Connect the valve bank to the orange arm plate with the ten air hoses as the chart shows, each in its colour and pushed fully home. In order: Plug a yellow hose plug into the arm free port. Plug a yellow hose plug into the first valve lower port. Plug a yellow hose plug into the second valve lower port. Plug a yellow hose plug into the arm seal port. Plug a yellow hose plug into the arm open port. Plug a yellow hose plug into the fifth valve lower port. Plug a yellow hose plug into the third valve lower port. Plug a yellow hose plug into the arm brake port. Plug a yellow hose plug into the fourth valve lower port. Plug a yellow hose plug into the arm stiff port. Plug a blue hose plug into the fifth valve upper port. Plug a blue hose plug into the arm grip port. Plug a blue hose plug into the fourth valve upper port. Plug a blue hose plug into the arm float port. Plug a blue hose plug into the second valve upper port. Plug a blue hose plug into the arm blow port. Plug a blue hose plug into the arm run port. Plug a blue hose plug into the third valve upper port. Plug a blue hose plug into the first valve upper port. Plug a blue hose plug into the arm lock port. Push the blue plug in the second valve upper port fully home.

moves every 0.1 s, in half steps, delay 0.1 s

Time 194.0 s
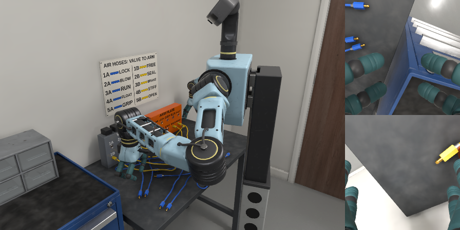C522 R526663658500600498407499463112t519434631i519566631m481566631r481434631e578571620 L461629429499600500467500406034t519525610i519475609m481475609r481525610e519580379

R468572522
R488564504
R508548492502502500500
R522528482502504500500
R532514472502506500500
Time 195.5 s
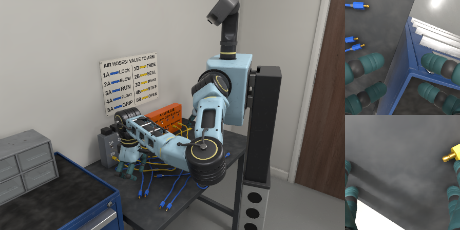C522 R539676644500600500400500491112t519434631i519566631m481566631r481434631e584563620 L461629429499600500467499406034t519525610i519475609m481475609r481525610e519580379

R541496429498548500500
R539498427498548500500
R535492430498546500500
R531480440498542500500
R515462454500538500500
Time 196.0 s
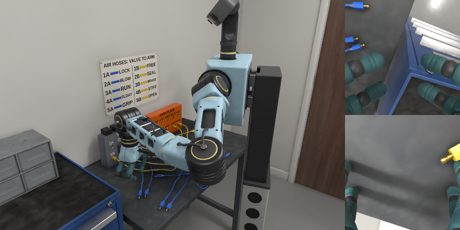C522 R547675630499600500403500525112t519434631i519566631m481566631r481434631e585554620 L461629429499600500467499406034t519525610i519475609m481475609r481525610e519580379

R498446468500536500500
R472436474498540500500
R448434477498550500500
R436438475498556500500
R434444477500556500500
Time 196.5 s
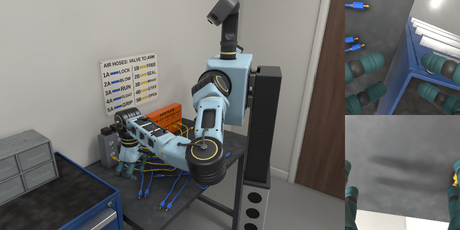C522 R543664625499600500413500550112t519434631i519566631m481566631r481434631e584545620 L461629429499600500467499406034t519525610i519475609m481475609r481525610e519580379

R448458483500544500500
R468474490
hold
hold
hold
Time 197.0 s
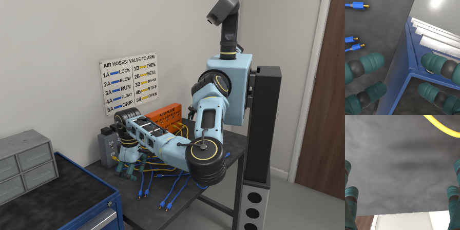C522 R534658622499600500427500569112t519434631i519566631m481566631r481434631e584545620 L461629429499600500467500406034t519525610i519475609m481475609r481525610e519580379

hold
R502500520498490500500t500512500i500488500m500488500r500512500
R505502542498478498500
R505502568498466498500t500511500i500489500m500489500r500511500
R505500584500458500500t500511499i500490499m500490499r500510499
R503500590500456500500t500511498i500489500m500490500r500510500
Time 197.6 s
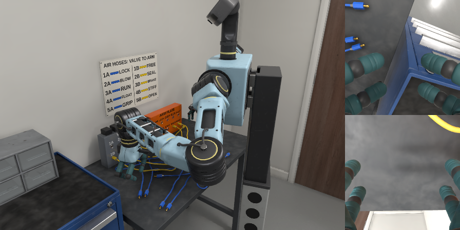C522 R534658629500600498420501559091t519447631i519554631m481554632r481446632e584547620 L461629429499600500467500406034t519525610i519475609m481475609r481525610e519580379

R497502588502456502500t500512492i500489495m500490496r500510496
R479512576500464500500t500516484i500488488m500489489r500511489
R461522567502474500500t500515484i500483482m500485484r500515484
R445530557502482500500t500506495i500489492m500488491r500512491
R439536551502488500500t500504499i500488496m500487495r500513495
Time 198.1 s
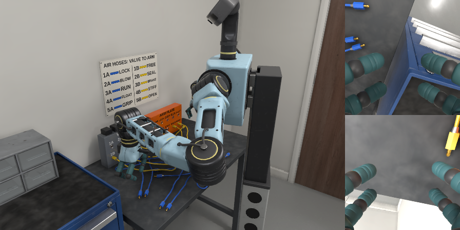C522 R531660645501600498407501537048t519470615i519534619m481535620r481465620e583559620 L461629429499600500467500406034t519525610i519475609m481475609r481525610e519580379

R439542545502492502500t500502497i500496495m500495494r500505494
R444552535
R456568523502498500500t500499499i500503499m500503498r500497498
R470578512t500507497i500492496m500492497r500508496e448576481
R486576504t500500499i500501500m500501500r500499500e458558483
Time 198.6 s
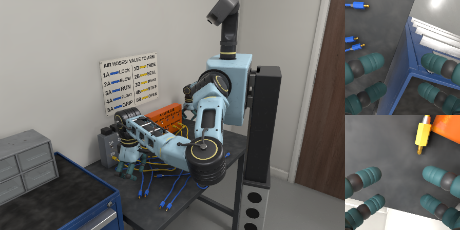C522 R520671653500600497405501533041t519471613i519529614m481529614r481471614e575580618 L461629429499600500467500406034t519525610i519475609m481475609r481525610e519580379

R498562498t500504498i500494497m500494497r500506497e472540486
R512540488t500497501i500503500m500503499r500497500
R524520480r500498499
R532508472502502502500i500504500
R536502470i500502500r500498500
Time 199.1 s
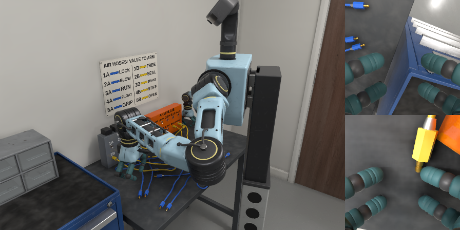C522 R521681651500600499406501533039t519473613i519527613m481528613r481473612e574583616 L461629429499600500467500406034t519525610i519475609m481475609r481525610e519580379

R538502467500504500500t500499500
R540502469i500501500
R540502469500504500500
R542500467500506500500
R541500461498510500500
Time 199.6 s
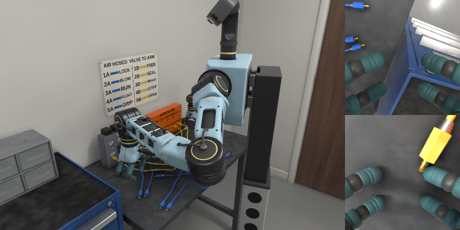C522 R528681646500600499406500535040t519472612i519528612m481528612r481472612e580577618 L461629429499600500467500406034t519525610i519475609m481475609r481525610e519580379

R543500455498516500500
R543500453498522500500t500499500
R541502453500526500500
R541502451500526500500
R539502451498526500500
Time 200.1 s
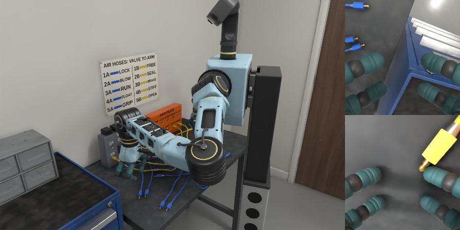C522 R536681637500600500412500548040t519472612i519528612m481528613r481472612e584569619 L461629429499600500467500406034t519525610i519475609m481475609r481525610e519580379

R537502455498522500500
R531502462498520500500
R522502474
hold
Rr500499500
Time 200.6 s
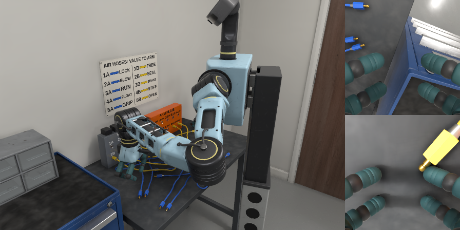C522 R542681630499600499419500558040t519472612i519528612m481528612r481472612e585564620 L461629429499600500467500406034t519525610i519475609m481475609r481525610e519580379

hold
R502502498
hold
R498502504r500499501
R490502514500496498500
R480502524500492498500
R470502534500490500500
